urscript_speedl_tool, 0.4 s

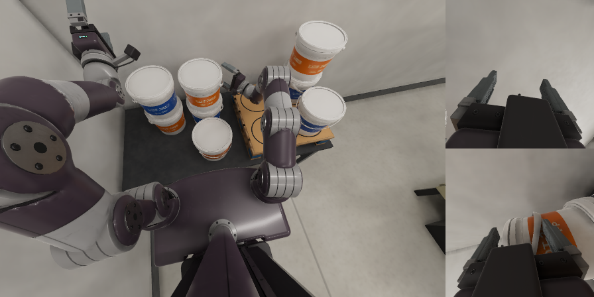R 1 574 690, -78 -8 62, -17 98 -8, 94. L -346 222 469, -28 -25 93, 14 -97 -22, 94. Base. Camera 897, 0 92 40, 100 0 0

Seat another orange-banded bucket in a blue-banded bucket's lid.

speedl(in_tool([0.008, -0.057, 0.049, -0.12, -0.02, -0.19]), a=5) # right
rq_move(0) # right
speedl(in_tool([0.000, 0.000, 0.000, 0.00, 0.00, 0.00]), a=5) # left
rq_move(0) # left
set_base([0.000, 0.000, 0.000])
